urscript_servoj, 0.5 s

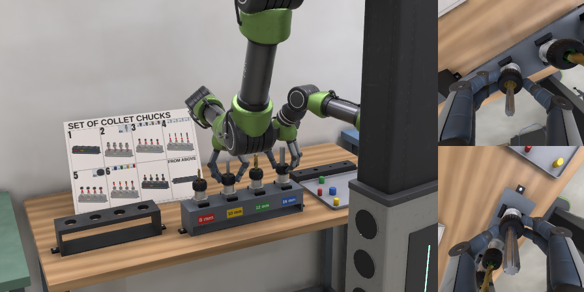R joints -16 -7 104 6 -57 171, 471 -99 967, 0 1 -100, -91 -41 0, 34, tips 0 -26 145, 12 24 146, -12 25 146. L joints -11 14 79 36 -113 66, 496 78 967, 0 0 -100, -69 -73 0, 34, tips 0 26 145, 12 -25 146, -12 -25 146. Torso joints 821. Base. Camera -957 954 1690, 81 -47 -35, -51 -86 -3
servoj([-0.2785, -0.1185, 1.8145, 0.1105, -1.0025, 2.9769]) # right
rq_move(187) # right
set_thumb([0.000, -0.026, 0.145]) # right
set_index([0.012, 0.024, 0.146]) # right
set_middle([-0.012, 0.025, 0.146]) # right
servoj([-0.1943, 0.2452, 1.3844, 0.6321, -1.9688, 1.1571]) # left
rq_move(185) # left
set_thumb([0.000, 0.026, 0.145]) # left
set_index([0.012, -0.025, 0.146]) # left
set_middle([-0.012, -0.025, 0.146]) # left
set_torso([0.821])
set_base([0.000, 0.000, 0.0000])

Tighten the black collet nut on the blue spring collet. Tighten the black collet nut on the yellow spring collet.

servoj([-0.2047, -0.0897, 1.7877, 0.4288, -1.1371, 2.4483]) # right
rq_move(171) # right
set_thumb([0.000, -0.030, 0.145]) # right
set_index([0.012, 0.027, 0.146]) # right
set_middle([-0.012, 0.028, 0.147]) # right
servoj([-0.1711, 0.1713, 1.4814, 0.6994, -1.7505, 1.4859]) # left
rq_move(170) # left
set_thumb([0.000, 0.031, 0.145]) # left
set_index([0.012, -0.029, 0.146]) # left
set_middle([-0.012, -0.029, 0.146]) # left
set_base([0.000, 0.000, 0.0001])
